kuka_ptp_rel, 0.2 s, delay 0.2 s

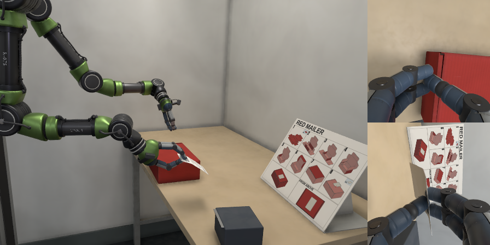R joints 13 -13 105 6 -54 -9, 569 -305 176, 97 -9 -22, 21 -2 98, 0, tips 0 -8 144, 12 4 146, -12 4 146. L joints 11 28 61 60 -88 74, 676 187 153, 24 -30 -92, 0 -95 31, 0, tips 0 2 144, 12 -3 146, -12 -4 146. Torso joints 757. Base. Camera 256 -1285 553, 30 92 -24, 95 -30 2

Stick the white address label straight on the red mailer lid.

R: PTP_REL {A1 -7.18, A2 -0.13, A3 -0.17, A4 -5.14, A5 0.39, A6 8.23}
R: GRIP(0.1)
